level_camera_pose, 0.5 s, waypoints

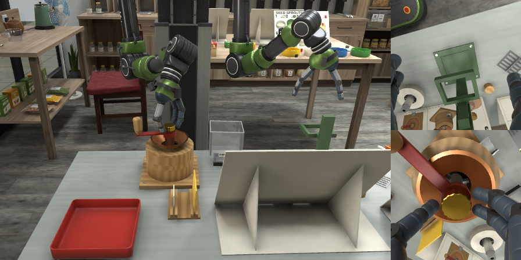R -76 439 957, 1 100 0, 59 -1 81, 41, tips 0 -30 146, 12 29 147, -12 28 147. L 423 367 1080, 0 100 0, 95 0 -30, 126, tips 0 75 145, 12 -74 147, -12 -74 147. Base. Camera 1356, 1 43 90, 100 -1 0
R481610489501600500559499581041t500500500i500500500m500500500 L606592520500600500595500470126t500500500i500500500m500500500 B500500500

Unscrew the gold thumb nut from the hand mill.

R481610489501600500559499581030t500505500i500494500m500494500
